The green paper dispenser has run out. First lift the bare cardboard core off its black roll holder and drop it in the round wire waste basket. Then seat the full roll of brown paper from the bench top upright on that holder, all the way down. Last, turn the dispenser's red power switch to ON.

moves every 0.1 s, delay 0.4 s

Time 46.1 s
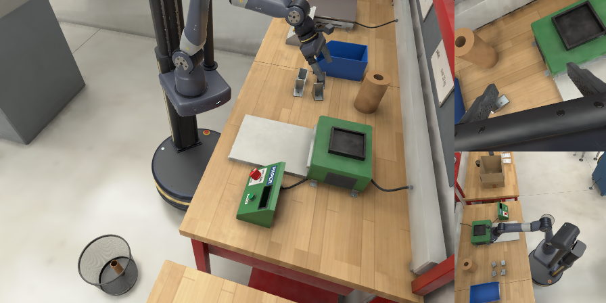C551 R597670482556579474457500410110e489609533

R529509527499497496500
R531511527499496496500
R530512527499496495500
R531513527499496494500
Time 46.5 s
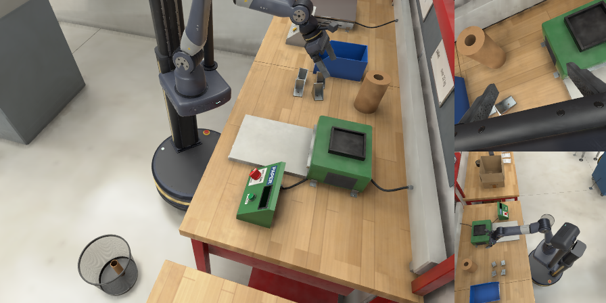C551 R604671489558577474460500409110e491610534

R533513527498496494500
R534515526498496495500
R533517525498495494500
R531520521498495493500
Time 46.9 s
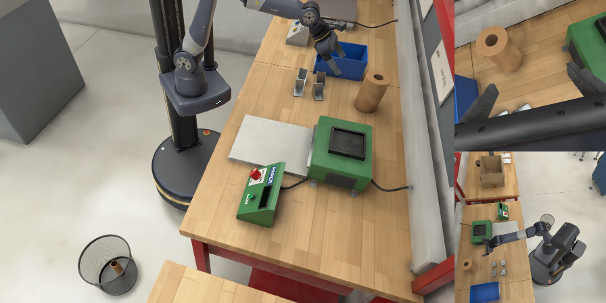C551 R618677501564573476465500406110e500613535

R529521518498495493500
R529523513498494492500
R528523506498493491500
R524518495499495493500
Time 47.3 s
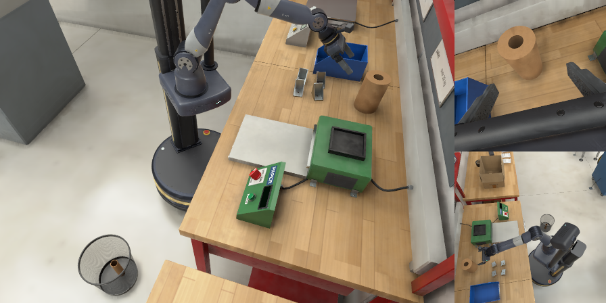C551 R633684512572566478471500404110e510618537

R518511486499497495500
R512506484499498496500
R508505487
R504502493500499499500
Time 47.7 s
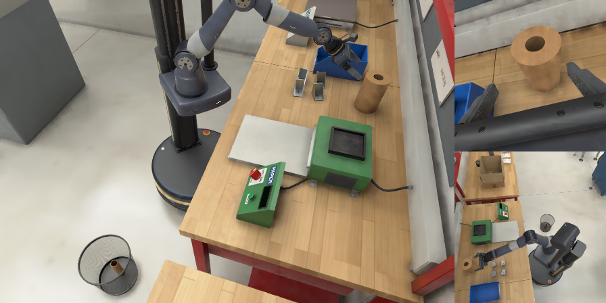C551 R648695516581557483480500402110e523628536

hold
hold
hold
R500500499
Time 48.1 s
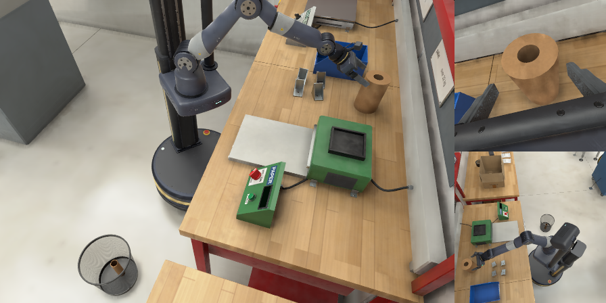C551 R652698510583554484482500402110e527631533

R503501498
R506502497
R508503496
R509505496
R511506496500501499500
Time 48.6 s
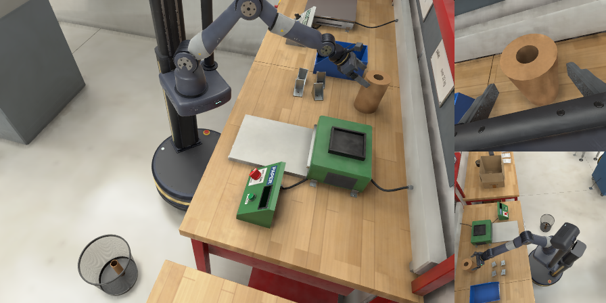C551 R652698510583554485482500402110e527632533

R512506496
R512506497
R512507498
R512508499
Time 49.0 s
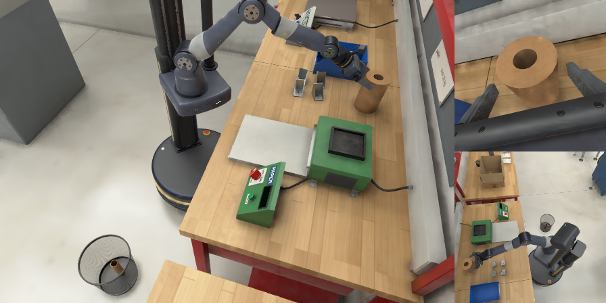C551 R657700508583554485482500402110e532637532

R511507499
R509505499
R505503499
R503502500
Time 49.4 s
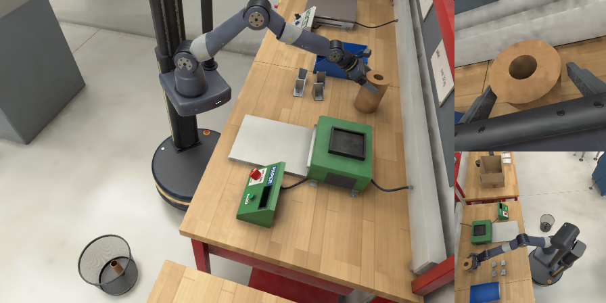C551 R662703507583553484481500402110e535642531

R501501500
hold
hold
R499498500500500500460
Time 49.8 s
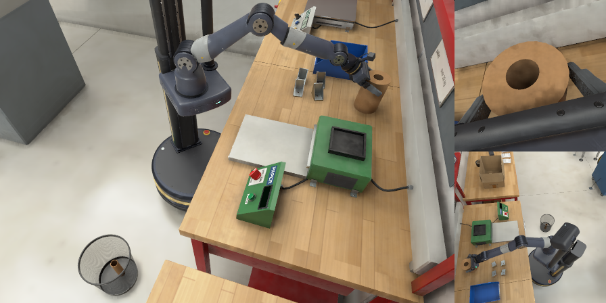C551 R667706506583553484481500402110e539647530

R499499500500500500460
R499499500500500500460
R498499500500500500460
R498499499500500500490
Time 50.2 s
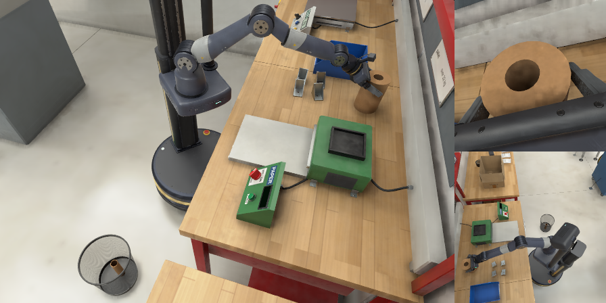C551 R667707506583553484481500402110e539648530

R498499500500500500490
R498499500500500500490
hold
hold
hold
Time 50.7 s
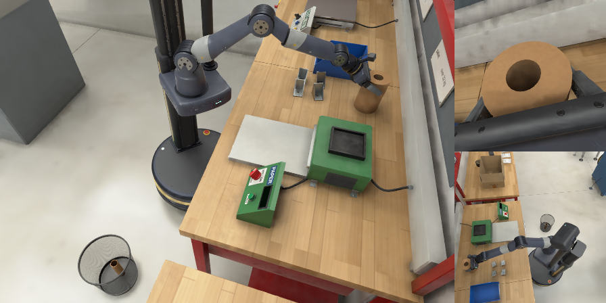C551 R667707506583553484481500402097e539648530

hold
R498496499
R498493499
R499487499
R499481500
R499476501
R498474502
R498473501
R498474500
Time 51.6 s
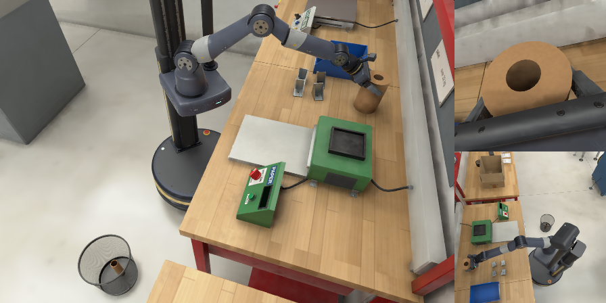C551 R667705506583554484481500402097e539647530

R498479500
R498483500
R498486501
R498489501
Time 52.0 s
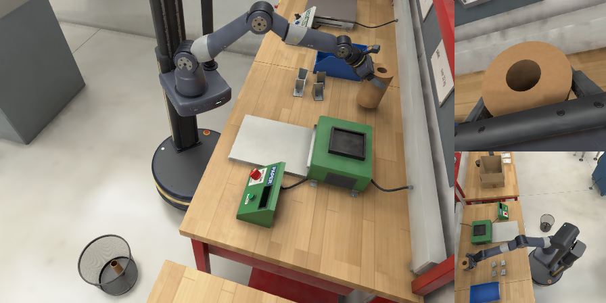C551 R667696506583554484481500402097e537644531

hold
R498495501
hold
hold
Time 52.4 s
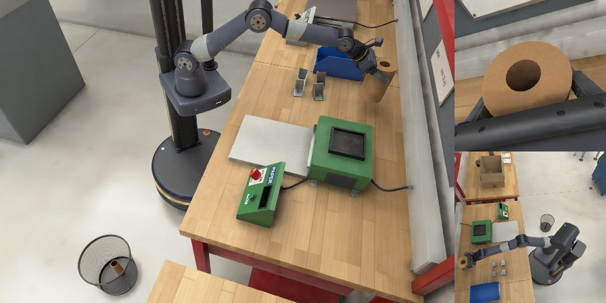C551 R667690506583554484481500402097e536643531

hold
hold
R498496501
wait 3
R497494498
R496492496
R496488493500501499500
R496486491500502499500
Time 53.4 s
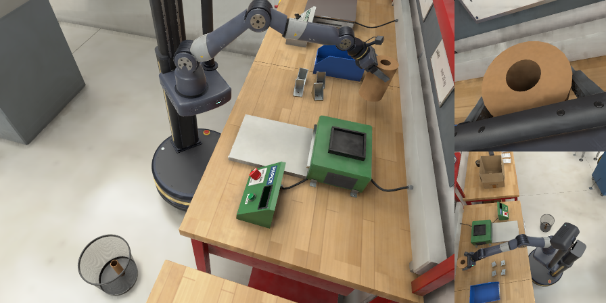C551 R667689506583553484481500402097e536643531

R494482488500502500500
R492480485500503500500
R491478480499503499500
R491478478499503499500
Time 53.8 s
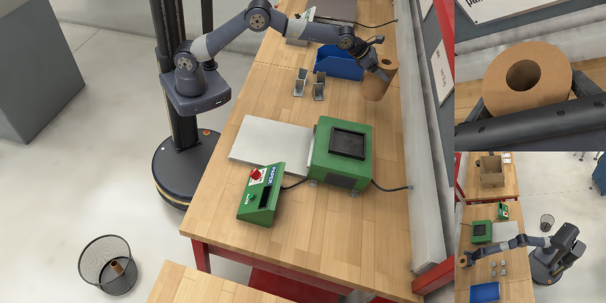C551 R667686504583553483480500402097e535642530

R490477476500503499500
R488480476500504499500
R487482476500504500500
R486484475500504500500
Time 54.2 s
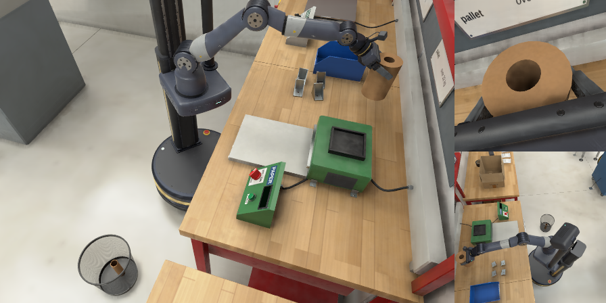C551 R664679496582553480476499403097e534640528

R485486473500504499500
R484489472500505499500
R483490472500505499500
R482491472500505500500
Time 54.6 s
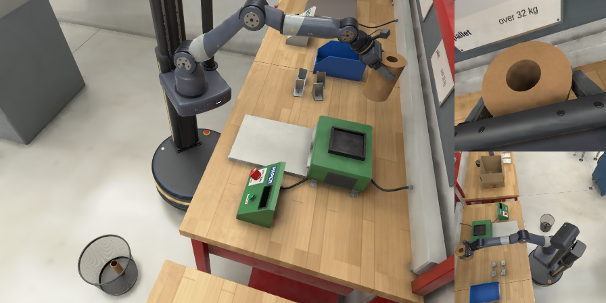C551 R659672486581554475471500404097e531638525

R482493473500504500500
R482493472499504500500
R481493473499504499500
R480494474500505499500
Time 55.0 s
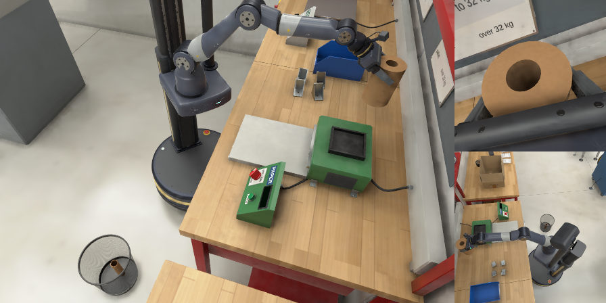C551 R653668473579553470464500407097e527635521

R480495475500505500500
R480495474500505500500
R479496474500504500500
R478497475500504500500
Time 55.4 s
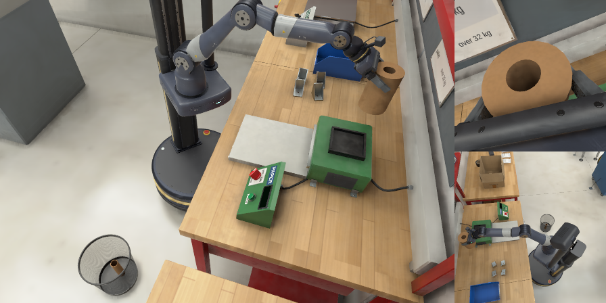C551 R646667461577553465459500409097e524633517

R478498475500505499500
R478498476500505499500
R478498476500504500500
R478498476499504500500
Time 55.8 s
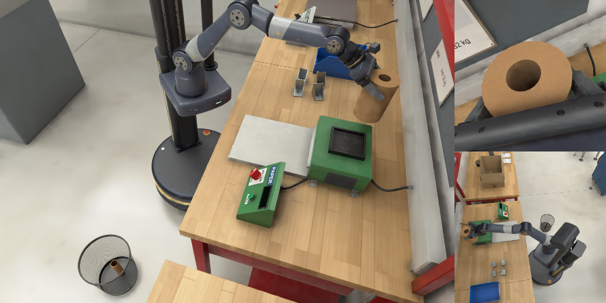C551 R637667449574554460452500412097e520631514

R478500477499505500500
R478501479500505500500
R481503481500504499500
R484506484500504499500
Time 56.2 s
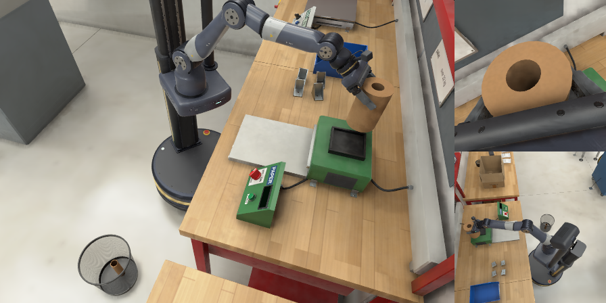C551 R628667438571553455447500415097e516629511

R489508489
R493509494500501500500
R495508496500501500500
R496505498
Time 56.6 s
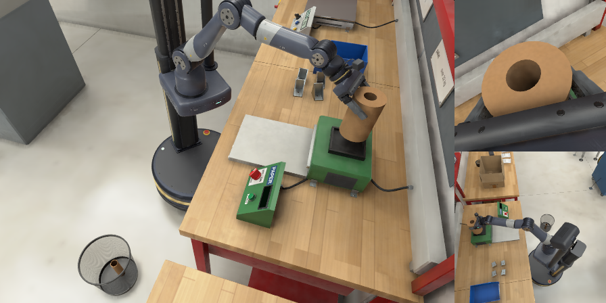C551 R620670429568553450441500419097e513628509

R497501500
hold
hold
R498496501
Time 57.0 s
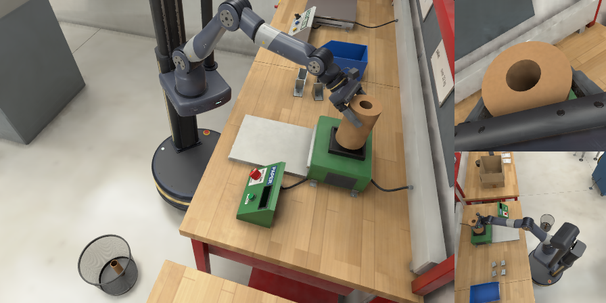C551 R618675426567554449439500421097e512629507

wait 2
R498497500
R498498500
R498500500
R499500500
R499500500
R498499500
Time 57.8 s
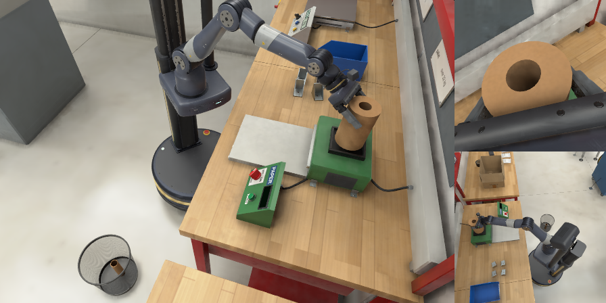C551 R618675426567554449439500421097e512629507

R498499501
R498499501
R498499502
R498499501
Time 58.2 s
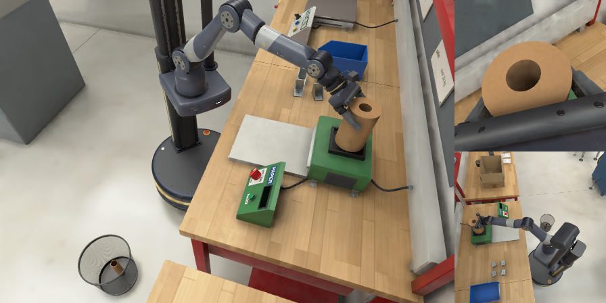C551 R618677425567554449439500421097e513629506

R498498501
R498499501
hold
R498499501
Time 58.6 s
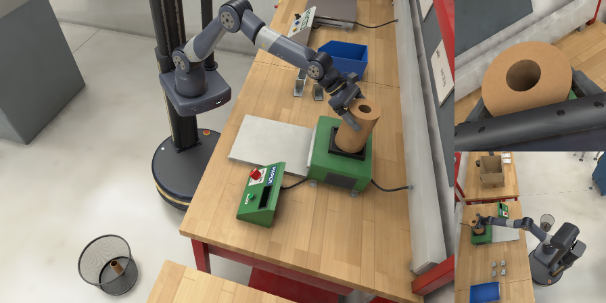C551 R618678425567554449439500421097e513630506

R497499501
R497499501
R498498501
R498499501
